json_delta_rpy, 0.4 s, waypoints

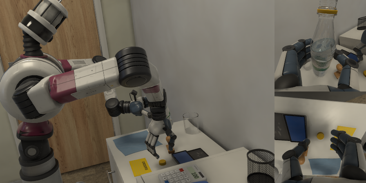R 545 -155 75, 0 0 -100, -99 -14 0, 58, tips 0 -38 145, 23 38 147, 0 37 147, -23 37 146. L 613 13 201, 88 -48 -2, -46 -82 -36, 51, tips 0 40 145, 23 -28 145, 0 -29 146, -23 -29 146. Camera 218 -1171 668, 23 93 -29, 95 -27 -12

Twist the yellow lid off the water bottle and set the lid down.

{"right": {"position": {"x": 29.7, "y": 24.2, "z": 105.6}, "rotation": {"roll": 5.8, "pitch": -4.7, "yaw": -0.3}, "thumb": {"thumb_x": 0.0, "thumb_y": -0.7, "thumb_z": 0.0}, "index": {"index_x": 0.0, "index_y": -0.2, "index_z": 0.0}, "middle": {"middle_x": 0.0, "middle_y": 0.6, "middle_z": 0.0}, "ring": {"ring_x": 0.0, "ring_y": 0.5, "ring_z": 0.2}}, "left": {"position": {"x": 35.7, "y": 43.0, "z": -6.3}, "rotation": {"roll": 5.5, "pitch": 1.2, "yaw": 6.5}, "grip": 0.29, "thumb": {"thumb_x": 0.0, "thumb_y": -30.6, "thumb_z": -7.3}, "index": {"index_x": 0.0, "index_y": 13.5, "index_z": -3.4}, "middle": {"middle_x": 0.0, "middle_y": 14.3, "middle_z": -3.3}, "ring": {"ring_x": 0.0, "ring_y": 17.0, "ring_z": -4.8}}}
